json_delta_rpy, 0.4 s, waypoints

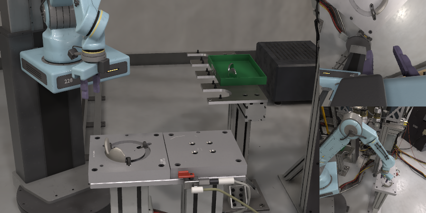R 542 -134 928, 0 0 -100, 42 -91 0, 43. Base. Camera 1778 -792 1508, -74 53 -42, 58 81 0

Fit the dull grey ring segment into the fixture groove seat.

{"done": true}
